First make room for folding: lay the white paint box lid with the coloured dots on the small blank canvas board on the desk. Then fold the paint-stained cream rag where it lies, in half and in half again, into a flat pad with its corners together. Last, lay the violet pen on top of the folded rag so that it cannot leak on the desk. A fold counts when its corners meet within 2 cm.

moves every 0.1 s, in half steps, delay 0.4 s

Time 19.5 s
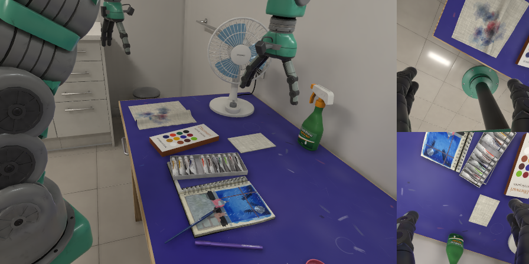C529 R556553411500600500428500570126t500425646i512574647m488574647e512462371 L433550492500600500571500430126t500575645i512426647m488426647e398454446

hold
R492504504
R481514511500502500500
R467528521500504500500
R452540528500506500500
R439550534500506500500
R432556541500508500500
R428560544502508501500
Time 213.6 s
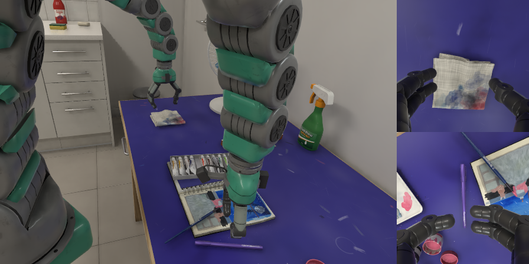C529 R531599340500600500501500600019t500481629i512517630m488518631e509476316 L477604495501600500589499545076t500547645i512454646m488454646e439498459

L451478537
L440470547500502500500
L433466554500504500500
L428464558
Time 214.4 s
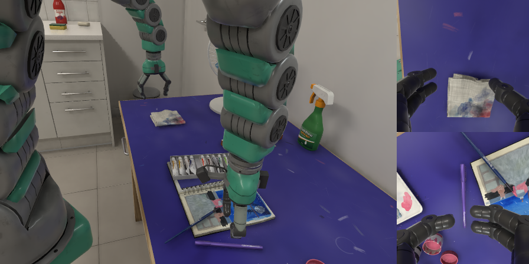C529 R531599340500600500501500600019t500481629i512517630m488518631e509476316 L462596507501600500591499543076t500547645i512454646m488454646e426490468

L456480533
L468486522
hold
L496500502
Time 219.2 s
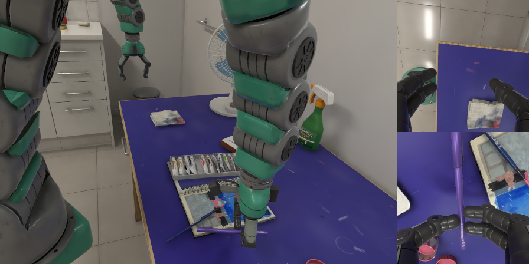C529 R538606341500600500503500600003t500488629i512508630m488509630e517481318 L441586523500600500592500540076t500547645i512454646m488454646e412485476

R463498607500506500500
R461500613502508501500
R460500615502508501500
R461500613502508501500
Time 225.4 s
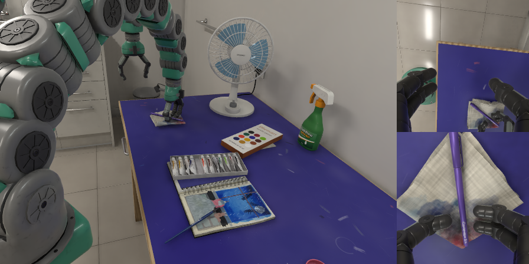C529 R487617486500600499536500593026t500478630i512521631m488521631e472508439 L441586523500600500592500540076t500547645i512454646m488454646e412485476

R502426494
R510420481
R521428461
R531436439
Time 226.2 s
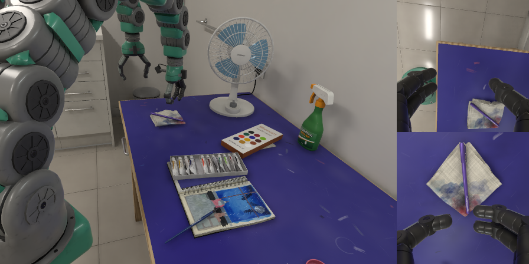C529 R489595482500600500536500593026t500478630i512521631m488521631e473492430 L441586523500600500592500540076t500547645i512454646m488454646e412485476

R546462413
R537466429
R529478445
R518488466
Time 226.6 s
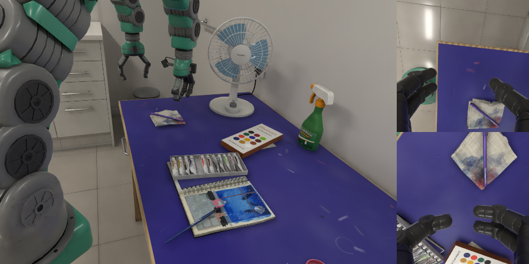C529 R498584463500600501536499593026t500478630i512521631m488521631e479478414 L441586523500600500592500540076t500547645i512454646m488454646e412485476

hold
R502498497
hold
hold
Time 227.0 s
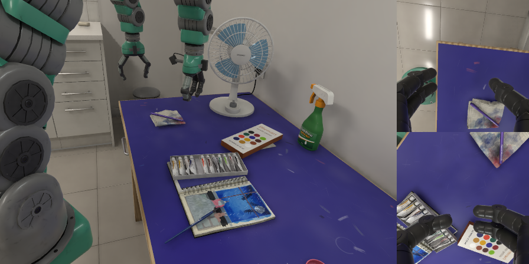C529 R506578448500600500536500593026t500478630i512521631m488521631e486471400 L441586523500600500592500540076t500547645i512454646m488454646e412485476

hold
hold
hold
hold
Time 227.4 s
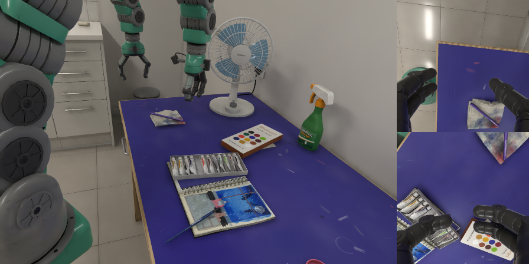C529 R507577446500600500536500593026t500478630i512521631m488521631e487471399 L441586523500600500592500540076t500547645i512454646m488454646e412485476

hold
hold
hold
hold
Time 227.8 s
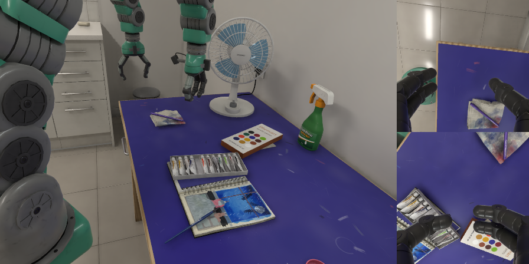C529 R507577446500600499536501593026t500478630i512521631m488521631e487471399 L441586523500600500592500540076t500547645i512454646m488454646e412485476

hold
hold
hold
hold
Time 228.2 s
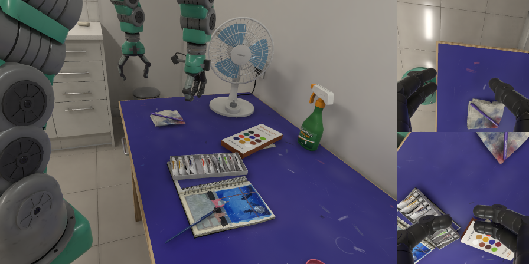C529 R507577446500600499536501593026t500478630i512521631m488521631e487471399 L441586523500600500592500540076t500547645i512454646m488454646e412485476

done
